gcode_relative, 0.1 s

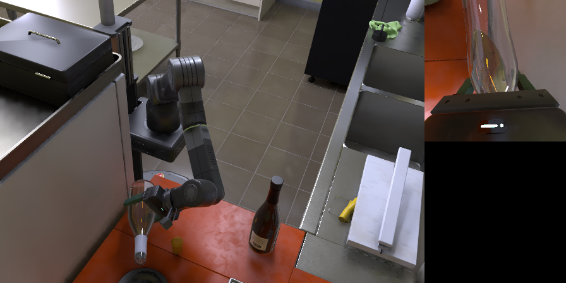R 279 -556 101, -78 -18 -60, -58 -16 80, 79. Camera 733 -1199 1106, -26 69 -68, 91 40 7

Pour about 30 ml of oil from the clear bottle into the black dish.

G91 G1 X-0.5 Y0.8 Z-2.6 A1.6 B1.0 C0.0 S69.3
